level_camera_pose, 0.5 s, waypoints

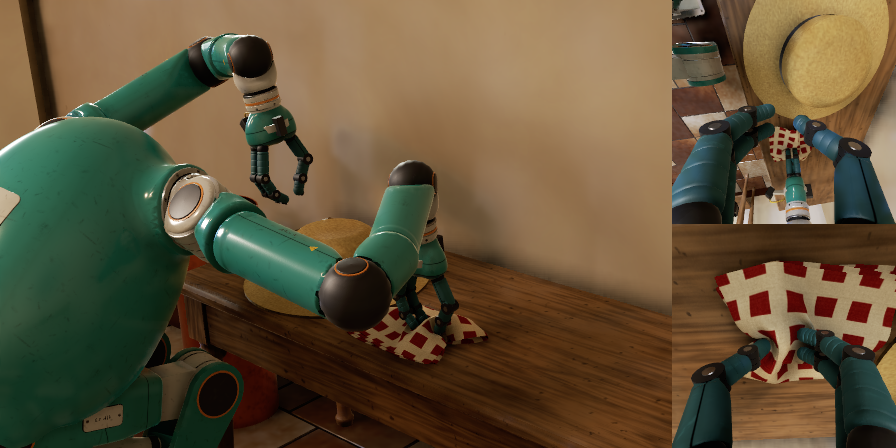R 86 752 1607, 5 100 6, -68 -1 73, 28, tips 0 -23 145, 12 22 146, -12 22 147. L -127 582 1803, 18 98 -5, 81 -12 57, 19, tips 0 19 145, 12 -17 147, -12 -17 147. Camera 1243, -3 34 94, 100 8 0
R522688652505600506432499573028t500500500i500500500m500500500 L468646701518598495581488557019t500500500i500500500m500500500

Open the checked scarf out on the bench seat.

R516678655503600505421499561018t500504499i500497500m500496500 L471649696519598492563494577020
